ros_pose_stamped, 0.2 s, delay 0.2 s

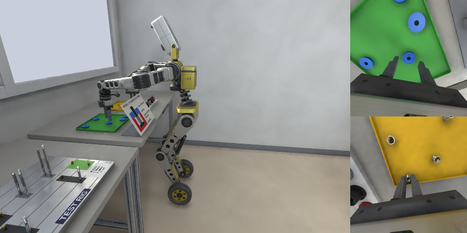R 431 -94 24, 0 0 -100, 100 3 0, 14. L 415 400 49, 0 0 -100, -70 71 0, 52. Base. Camera -151 1414 449, 12 -93 -34, -99 -13 0
right_pose: {position: {x: 0.4313, y: -0.0938, z: 0.0243}, orientation: {x: -0.696, y: -0.718, z: 0.001, w: 0.001}}
right_gripper: {position: 0.0143}
left_pose: {position: {x: 0.4153, y: 0.4001, z: 0.0494}, orientation: {x: 0.381, y: -0.925, z: 0.000, w: 0.000}}
left_gripper: {position: 0.0523}
base: {forward: 0.0000, left: 0.0000, turn_left: 0.000}

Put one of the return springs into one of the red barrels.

right_pose: {position: {x: 0.4311, y: -0.0949, z: 0.0589}, orientation: {x: -0.696, y: -0.718, z: 0.001, w: 0.001}}
right_gripper: {position: 0.0115}
